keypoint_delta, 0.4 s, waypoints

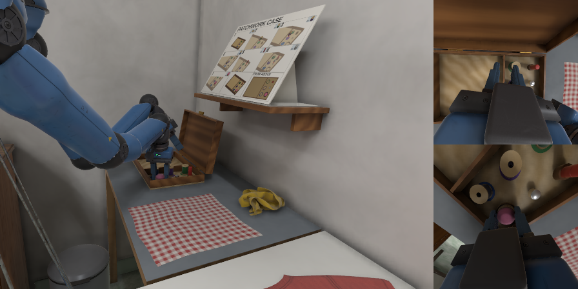R -199 388 985, 0 98 17, 100 0 -2, 38. L -149 297 1128, 54 82 19, 33 0 -94, 27. Base. Camera 420, 2 24 97, 100 -6 0

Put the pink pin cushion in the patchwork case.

R500502500489501499511501498 L500500500 B500500500
